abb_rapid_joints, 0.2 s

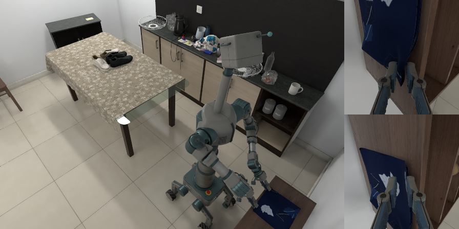R joints 75 -4 -144 92 -163 73 51, 445 0 652, 74 1 -68, -68 -2 -74, 16. L joints 8 35 -53 104 -23 -55 -17, 442 179 651, 76 1 -65, -65 0 -76, 16. Torso joints 346. Base. Camera 524 -879 2235, -51 48 -71, 69 73 0
T_ROB_R: MoveAbsJ [75.3,-3.5,-143.6,91.6,-162.8,73.1,51.3], vmax, fine, tool0;
T_ROB_R: g_MoveTo 16.0;
T_ROB_L: MoveAbsJ [8.3,35.2,-53.3,104.2,-22.6,-55.0,-17.2], vmax, fine, tool0;
T_ROB_L: g_MoveTo 15.7;
Set_torso [345.6];
Set_base [0.0,0.0,0.0];

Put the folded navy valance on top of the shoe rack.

T_ROB_R: MoveAbsJ [76.0,-2.7,-142.9,95.8,-161.2,73.9,50.8], vmax, fine, tool0;
T_ROB_L: MoveAbsJ [6.1,36.7,-53.4,107.9,-22.4,-57.1,-17.3], vmax, fine, tool0;
Set_base [0.0,0.1,0.0];
